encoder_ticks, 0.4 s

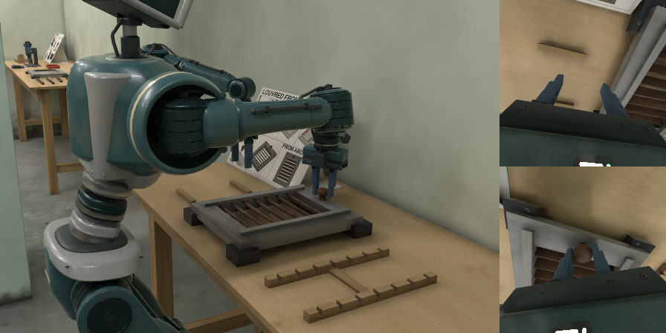R joints 91 5 -105 64 -82 77 -152, 534 1 874, 0 0 -100, 50 -86 0, 33. L joints 104 55 -111 115 93 -78 58, 410 235 914, 0 0 -100, 0 -100 0, 70. Torso joints 368. Base. Camera -291 -1083 1344, 46 84 -29, 88 -48 1
3088,2106,853,2776,1116,2925,313,33,3237,2678,780,3359,3111,1161,2707,70,368,0,0,2048

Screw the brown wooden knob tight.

3106,2102,822,2778,1144,2905,726,0,3241,2677,775,3359,3112,1163,2706,70,368,0,0,2048
